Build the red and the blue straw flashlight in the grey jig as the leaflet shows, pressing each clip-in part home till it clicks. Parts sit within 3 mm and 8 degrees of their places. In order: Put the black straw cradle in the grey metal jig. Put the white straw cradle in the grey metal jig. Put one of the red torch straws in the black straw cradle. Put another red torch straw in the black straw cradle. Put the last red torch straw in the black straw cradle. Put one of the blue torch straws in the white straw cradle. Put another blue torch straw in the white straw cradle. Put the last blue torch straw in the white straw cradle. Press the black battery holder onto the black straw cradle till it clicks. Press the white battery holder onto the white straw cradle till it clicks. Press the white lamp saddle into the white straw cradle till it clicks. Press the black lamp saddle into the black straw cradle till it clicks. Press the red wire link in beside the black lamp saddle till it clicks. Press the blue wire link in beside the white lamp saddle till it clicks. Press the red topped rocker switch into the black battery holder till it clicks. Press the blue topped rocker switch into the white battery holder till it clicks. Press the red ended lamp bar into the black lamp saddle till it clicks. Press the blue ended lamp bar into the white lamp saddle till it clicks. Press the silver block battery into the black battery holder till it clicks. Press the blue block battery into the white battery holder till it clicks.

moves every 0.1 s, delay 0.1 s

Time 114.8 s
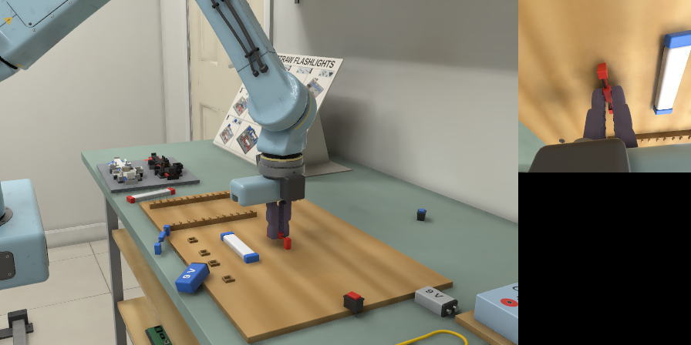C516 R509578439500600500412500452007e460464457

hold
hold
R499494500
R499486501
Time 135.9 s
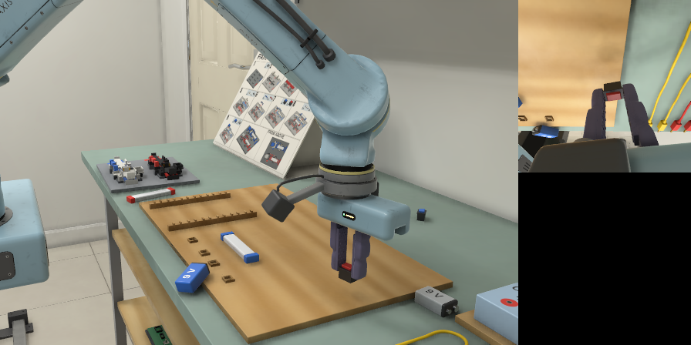C516 R524568398501600499564499423020e459468404

R474492553
R472497556500502501500e490478527
R473499557500503501500
R473499556500503500500
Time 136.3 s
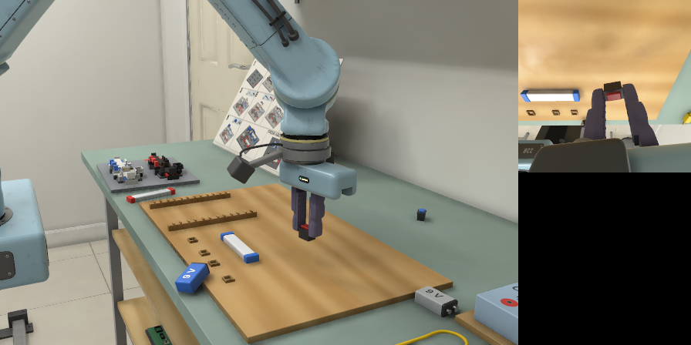C516 R513566422500600499561499421020e455457417

R473499558500503500500
R473500557501503500500
R473500556501503500500
R472500556500504500500
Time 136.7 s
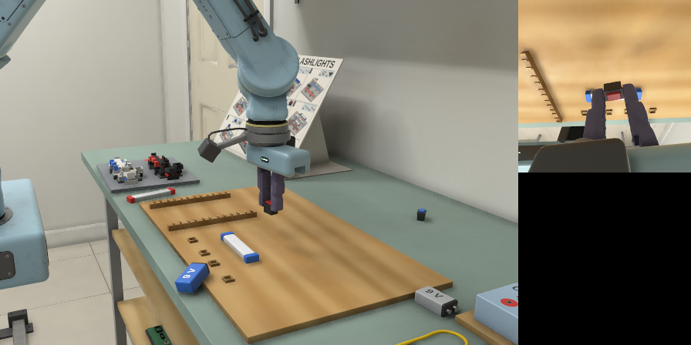C516 R502566443501600500558499418020e452453428

R472500556500504501500
R472500556500503501500
R471500556500503500500
R471500556500503500500
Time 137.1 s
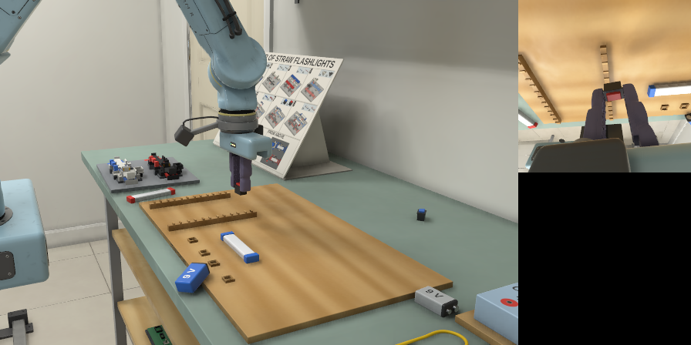C516 R488566471500600499553499415020e446448448

R470500556501504500500
R471500554501504500500
R472499556500503500500
R473499556500503500500
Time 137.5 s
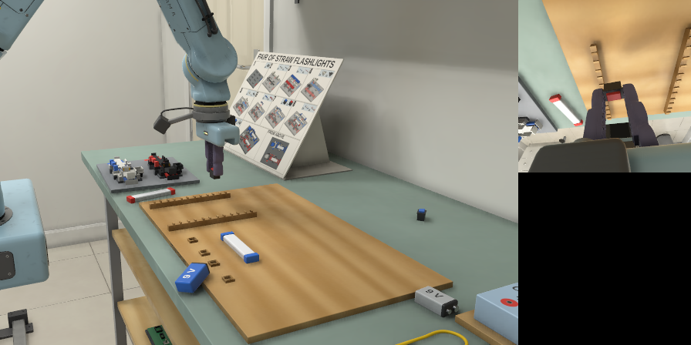C516 R477566492500600500548500412020e442448460

R474500555500503500500
R473500554500503501500
R472500555e488507530
R472500554501502500500e487508529
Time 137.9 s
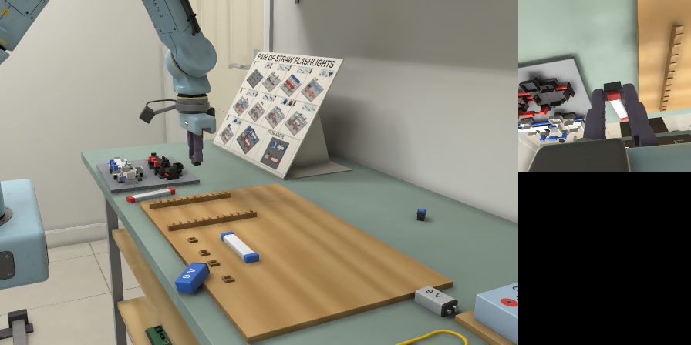C516 R464565518500600499544499410020e434450478

R475501549501502500500e488509528
R479504543500502500500e490511527
R484507535
R487509527
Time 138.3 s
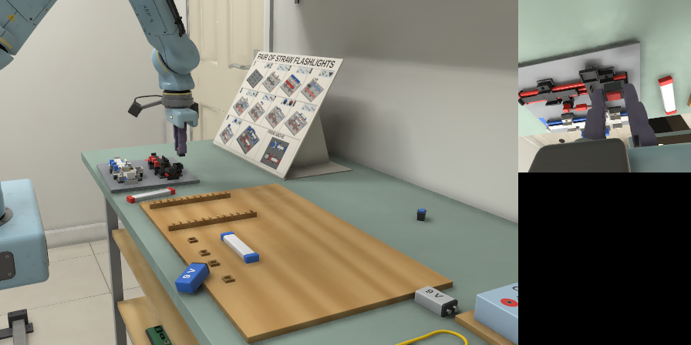C516 R454567537500600499542499409020e430454490

R493509516
R498510507
hold
R501502500500501500500
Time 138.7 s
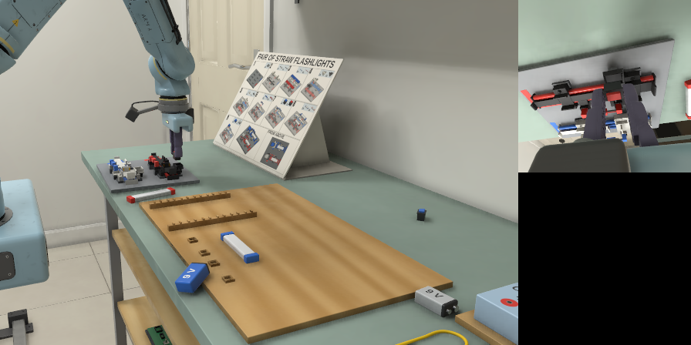C516 R453571542500600500542500409020e430457494

R500500499
hold
hold
R501503500
R501506500501500500500
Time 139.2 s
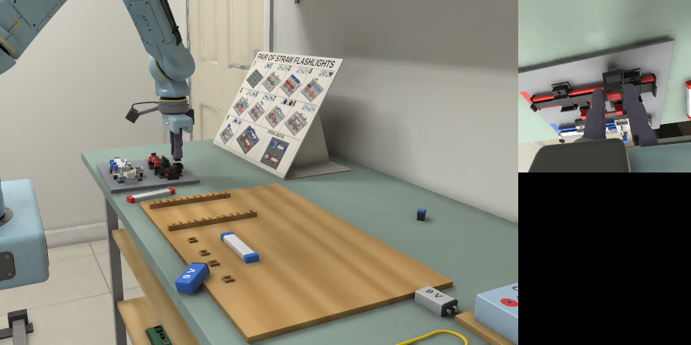C516 R453571542500600500541500409020e430458494

R501506500
R501504499
R500504499
R500504500
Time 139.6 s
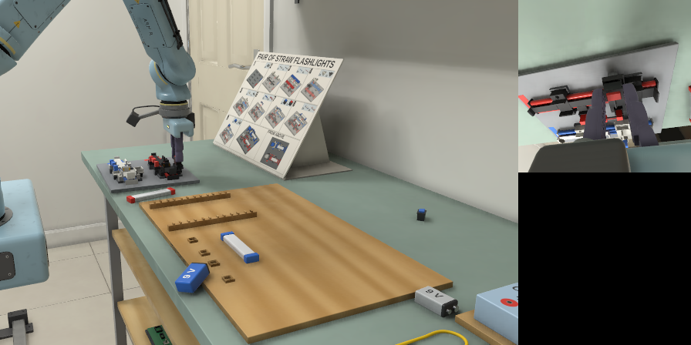C516 R453573541500600501541501409020e430459495

R500504501
R500504500
R500504500
R499505500
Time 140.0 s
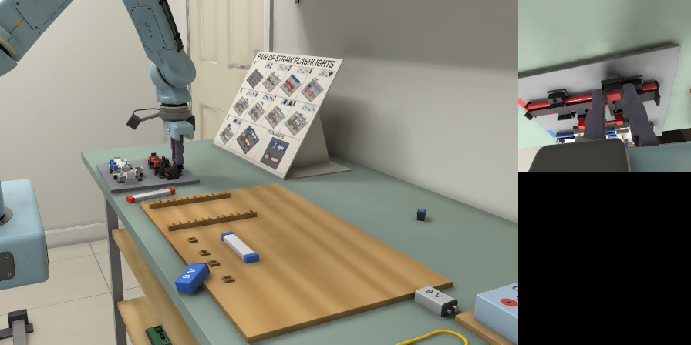C516 R453574541500600500541500409020e431459495

hold
R499506500500499500500
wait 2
R499503500
R499501501500500500515
R499501501500500500506
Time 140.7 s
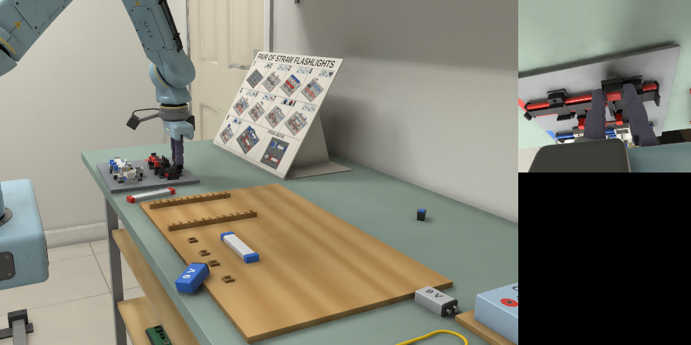C516 R453574541501600500541500409020e430459496

hold
hold
hold
R499498500
R499496501
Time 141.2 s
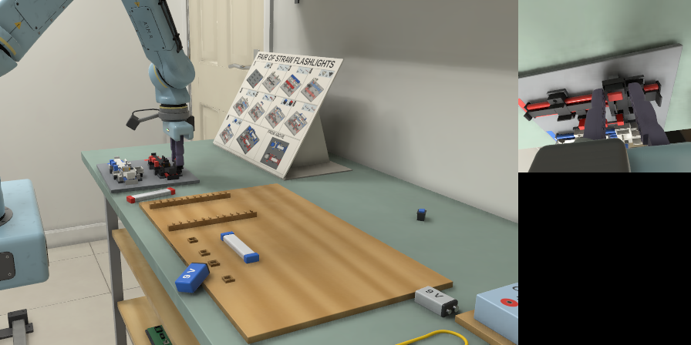C516 R453575542501600500541500409026e430459496

R500490501
R503486499500499500500
R511485492500496501500
R522488485500492501500
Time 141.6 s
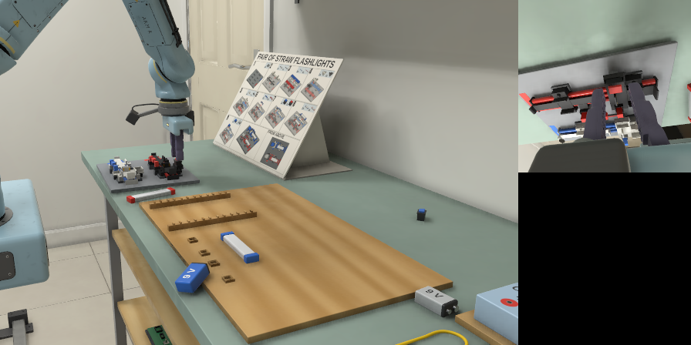C516 R453570541500600500543500410026e430457492

R537492475499486502500
R547495469498480503500
R555499465497475503500
R557501465497471503500
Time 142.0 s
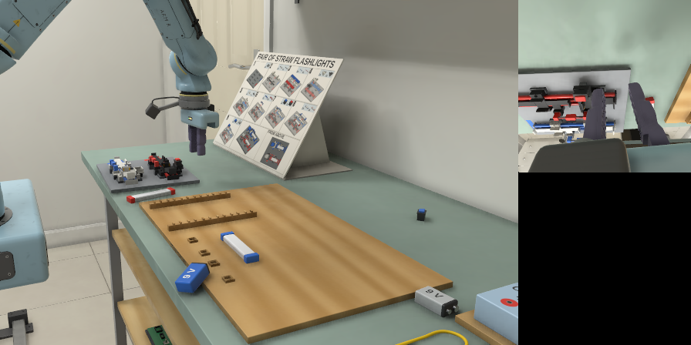C516 R471567530497600498563500423026e443458481

R557501465496468503500
R557501465496466503510
R557501465495464503500
R556500464494463502500
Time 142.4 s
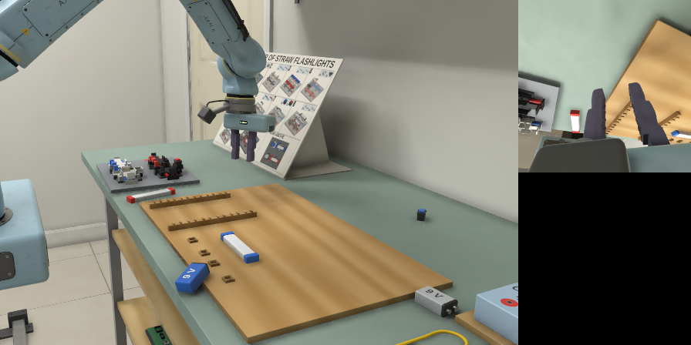C516 R492567517496600491589500455027e454464474

R555499465494462500500
R557499465494461499500
R559501464494461499500
R558503465494462498500
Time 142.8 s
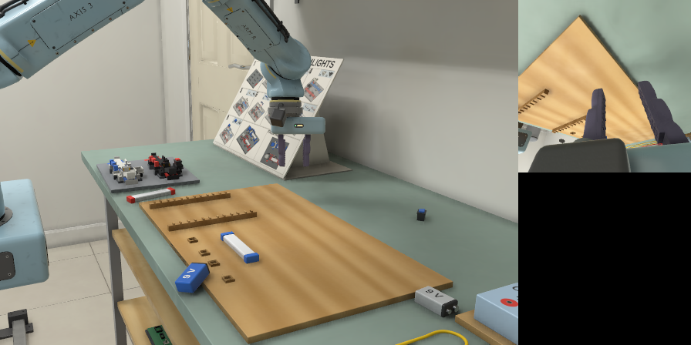C516 R520567500503598480599500517036e466475465

R558501465495463497500
R556499466496465497500
R557498466496467496500
R556500468497470496500
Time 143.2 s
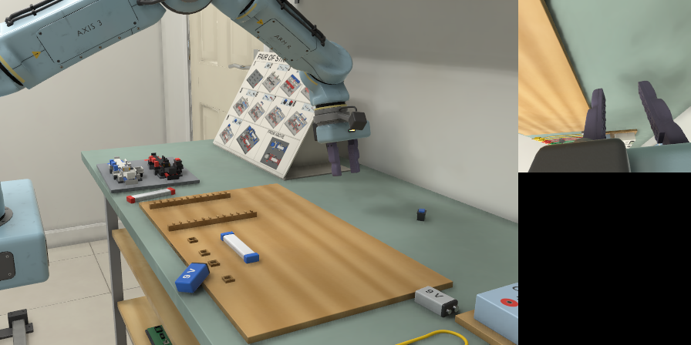C516 R545567484518596479576500565036e474484457

R552502471498474497500
R545506474498480497500
R537510481499485497500
R527513487500489498500
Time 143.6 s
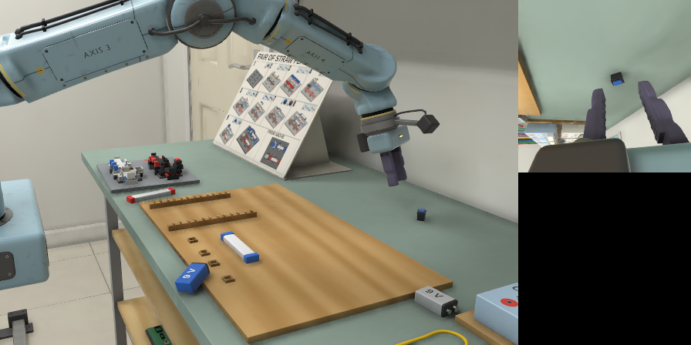C516 R564568473527595483552501586036e479494451

R516513493500493498500
R506512498500496499500
hold
hold
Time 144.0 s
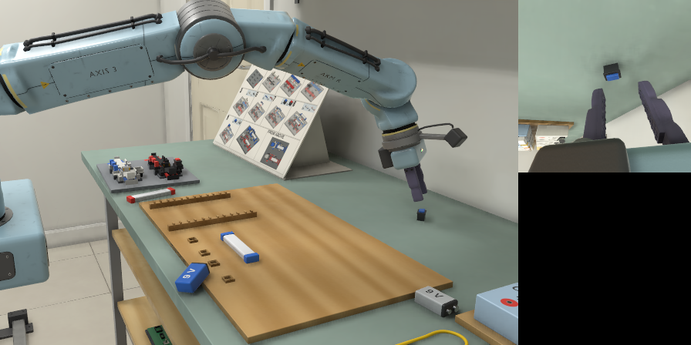C516 R572573469531594486541500591036e482504450

R500500500
hold
hold
hold
R500503499500499499494
